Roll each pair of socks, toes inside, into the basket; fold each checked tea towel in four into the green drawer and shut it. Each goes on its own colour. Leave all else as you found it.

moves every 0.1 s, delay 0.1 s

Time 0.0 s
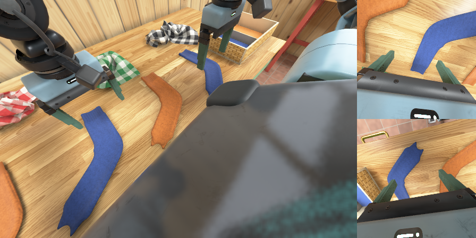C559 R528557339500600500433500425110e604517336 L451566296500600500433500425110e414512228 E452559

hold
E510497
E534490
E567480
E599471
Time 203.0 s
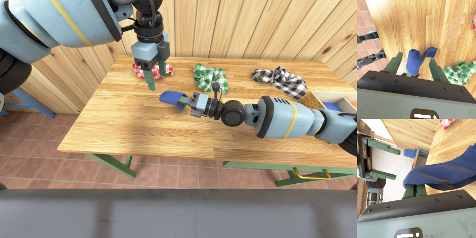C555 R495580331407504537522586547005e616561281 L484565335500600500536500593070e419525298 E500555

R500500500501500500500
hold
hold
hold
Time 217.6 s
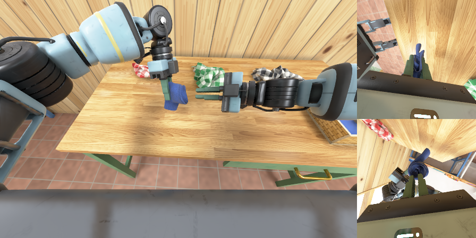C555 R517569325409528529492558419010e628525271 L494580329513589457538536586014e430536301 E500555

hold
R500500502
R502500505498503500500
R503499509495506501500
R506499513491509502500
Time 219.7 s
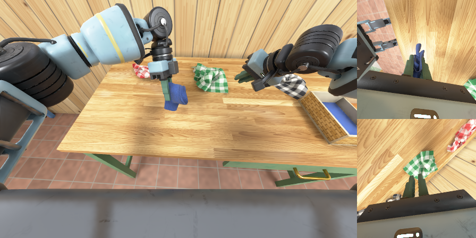C555 R563575350478579557421451536010e632531267 L494581330513589457538536585014e430536301 E500555

R527500473477534508500e502502497
R524498471478532506500e502502498
R521496471480529504500e502501497
R518494472482526502500e501499498
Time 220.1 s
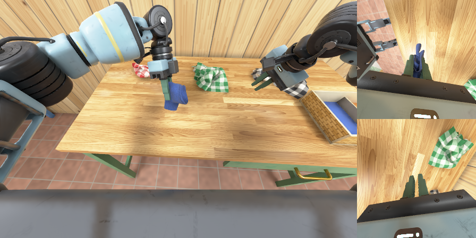C555 R575574337491593535459465584010e634531265 L494580329513589457538536585014e430536301 E500555

R516494473484523501500e501501499
R514493475486520500500e501501498
R512493479488517499500e501500499
R509494482490513499500e500501500
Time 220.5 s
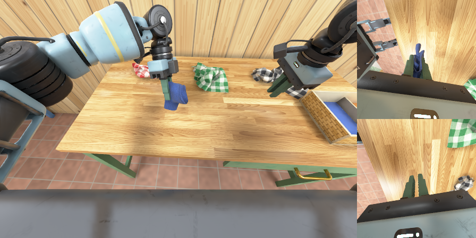C555 R582571326497599513493487599010e635531263 L494579329513589457538535586014e430536301 E500555

R507494486492510499500e500500500
R505497490495507499500e500501500
R503498495497504499500
hold
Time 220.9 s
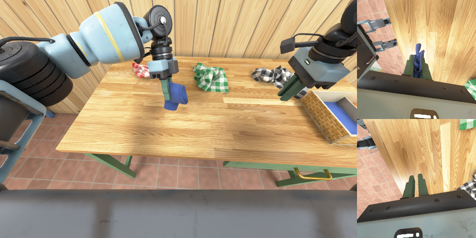C555 R585568319500600502510498600010e635532262 L494580329513589457538536586014e430536301 E500555

hold
hold
L513495495503497503500
L526490490507493506500
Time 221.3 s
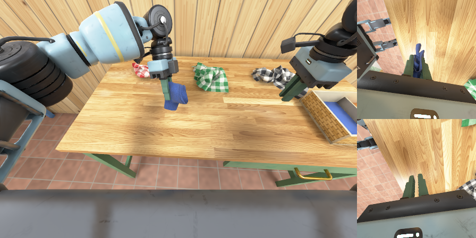C555 R586568319500600500511500599010e635532263 L494580329513589457538536586014e430536301 E500555

L533487488509492508500
L532488489508492508500
L531487489508492508500
L530486488509492507500
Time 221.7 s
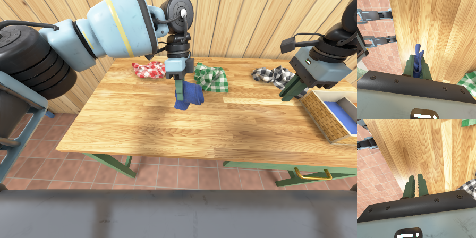C555 R586568319500600500511500599010e635532263 L506575325507595468525529592014e437529301 E500555

L530484488509492507500
L528485490508492507500
L517491495505495504500
L505497499502498501500
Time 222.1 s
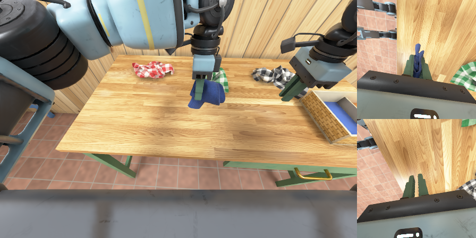C555 R586568319500600500511500599010e635532263 L519568320499598481511519598014e449521299 E500555

hold
hold
hold
hold
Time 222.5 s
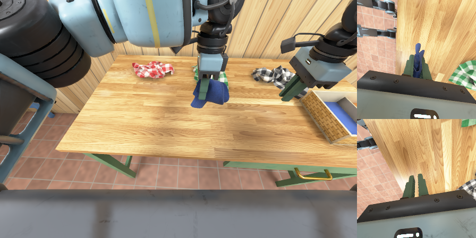C555 R586568319500600500511500599010e635531263 L520567320499598483509517598014e451520298 E500555

B500499500
B500497500
B500495500
B500492500
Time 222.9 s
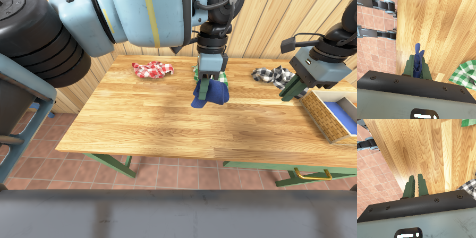C555 R586568319500600500511500599010e635531263 L520567320499598483509517598014e451520298 E500555

B500489500
R500500500 B500487500
B500485500
B499483500
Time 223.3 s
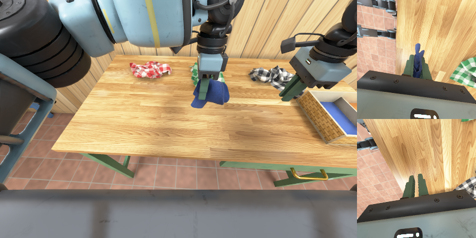C555 R586568319500600500511500599010e635531263 L520568320499598483509517598014e451520298 E500555

B499480500
B500478500
B500476500
B500474500
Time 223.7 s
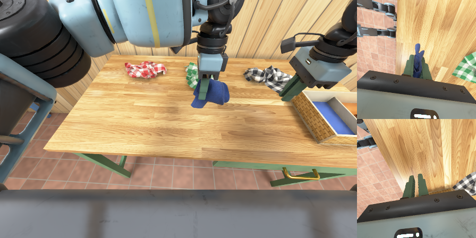C555 R586568319500600500511500599010e635532263 L520567320499598483509517598014e451521299 E500555

B500473500
B499471500
B499469500
B500467500
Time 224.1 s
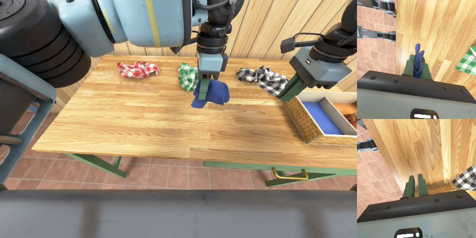C555 R585568319500600500511500599010e635531263 L520568320499598483509517598014e451520298 E500555

B500466500
B499465500
B499464500
B500463500
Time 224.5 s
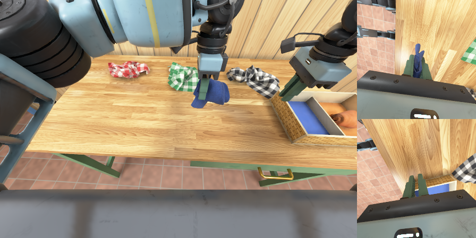C555 R585568319500600500511500599010e635531263 L520568319499598483509517598014e451520298 E500555

B500462500
B499461500
B499460500
B499460500
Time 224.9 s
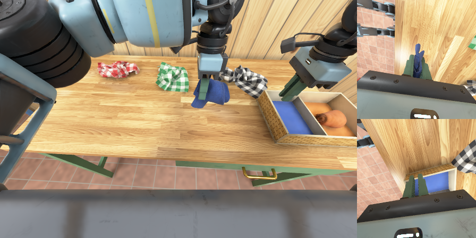C555 R586568319500600500511500599010e635531262 L520568319499598483509517598014e451520298 E500555

B500460500
B500460500
B499460500
B499460500
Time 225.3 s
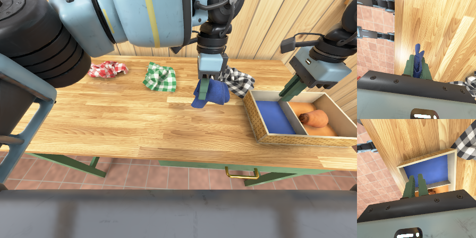C555 R585568319500600500511500599010e635531263 L520568320499598483509517598014e451520298 E500555

B500461500
L500500500 B500461500
B499462500
B499462500
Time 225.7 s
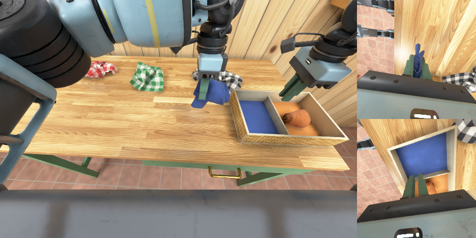C555 R585568319500600500511500599010e635531263 L520568319499598483509517598014e451520298 E500555

B499463500
B500465500
B500467500
B500468500
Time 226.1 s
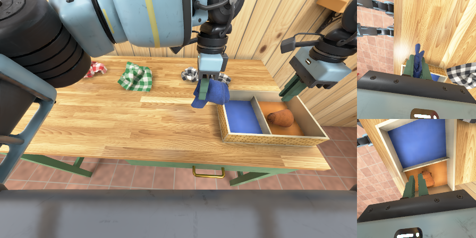C555 R585568319500600500511500599010e635531263 L520568319499598483509517598014e450520299 E500555

B499469500
B499470500
B500472500
B500474500
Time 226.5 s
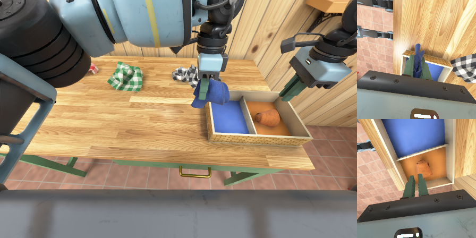C555 R585568319500600500511500599010e635531263 L520568319499598483509517598014e450521299 E500555

B500476500
B499478500
B499480500
B500482500
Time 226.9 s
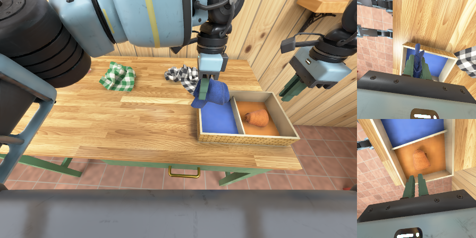C555 R585568319500600500511500599010e635531263 L520568319499598483509517598014e450520298 E500555

B500484500
B500487500
B500490500
B500492500
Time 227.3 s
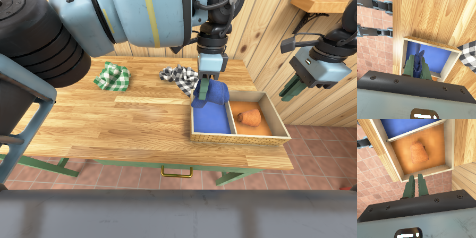C555 R585568319500600500511500599010e635531263 L520568319499598483509517598014e450520298 E500555

B500494500
hold
hold
hold
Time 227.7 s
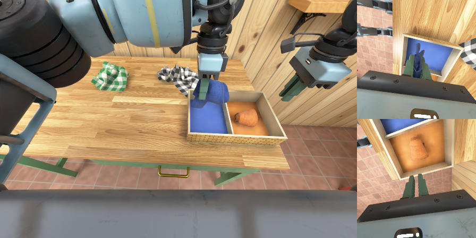C555 R585568319500600500511500599010e635531263 L520568319499598483509517598014e450520298 E500555

hold
hold
L507513499499500500500
L513526499497500501500
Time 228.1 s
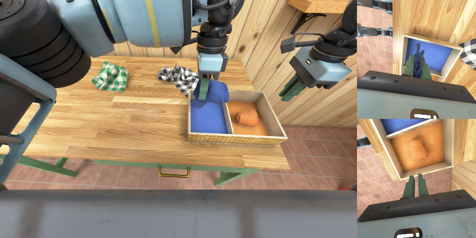C555 R585568319500600500511500599010e635531263 L520568319499598483509517598014e451520298 E500555

L514531499497499501500
L513529500497499500500
L509526501498500500500
L506523501498500501500
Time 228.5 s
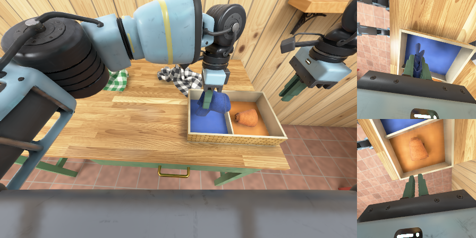C555 R585568319500600500511500599010e635531263 L526579319498598478508522597014e457528299 E500555

L503520501
L502518501
L500516502
L500515502
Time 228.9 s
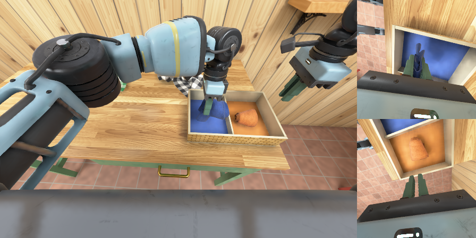C555 R585568319500600500511500599010e635531263 L528589320497597476509524597014e460533298 E500555

L500514502
L500513503501499500500
L500511505503499499500
L499510507504500499500
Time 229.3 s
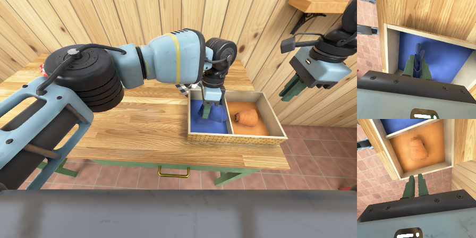C555 R585568319500600500511500599010e635531263 L528595321497597476508524597014e461536299 E500555

L499509508504500500500
L500508508504500500500
L501508507504500500500
L501507508504500500500
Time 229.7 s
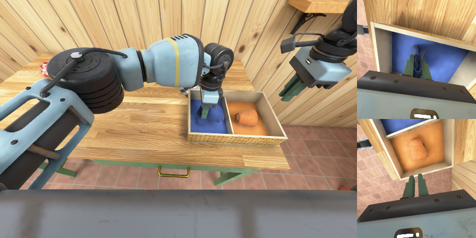C555 R585568319500600500511500599010e635531263 L527599324498598482509518598014e460538299 E500555

L500506508504499499500
L499505507504499499500
L499504507505500500500
L501504508505500500500
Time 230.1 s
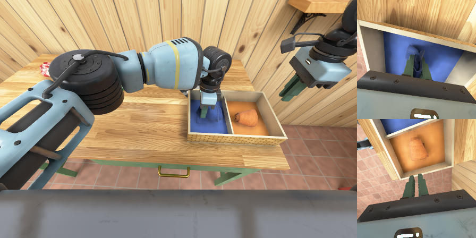C555 R585568319500600500511500599010e635531263 L527602327499599488508513599014e460538299 E500555

L501504508505500499500
L500505507504500499500
L500503504503500500500
L500501501
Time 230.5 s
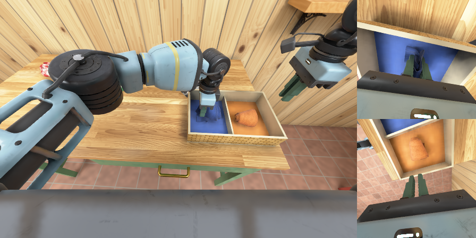C555 R585568319500600500511500599010e635531263 L528604330500600494509506599014e460539299 E500555

hold
hold
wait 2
L500500500500500500514
hold
